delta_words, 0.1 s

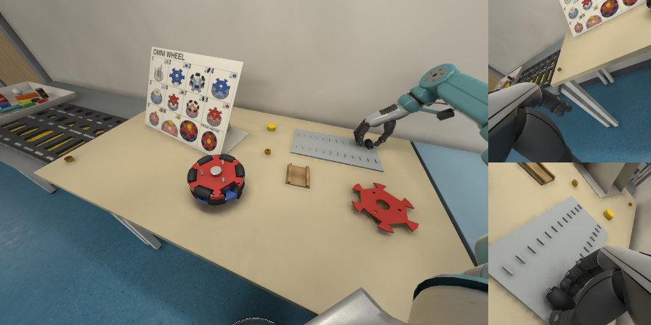R 451 357 470, 14 99 -4, -94 14 32, 31, tips 15 24 124, 23 70 125, 6 69 126. L -478 209 -78, 0 100 0, 22 0 -98, 96, tips 15 13 123, 24 -101 126, 6 -106 125. Base. Head -23 44. Camera 382, 0 70 72, 100 0 0

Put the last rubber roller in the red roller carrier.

R right 0 close 10t500505500i500495500m500494500 L right 0t500500500i500496498m500500500 E501500
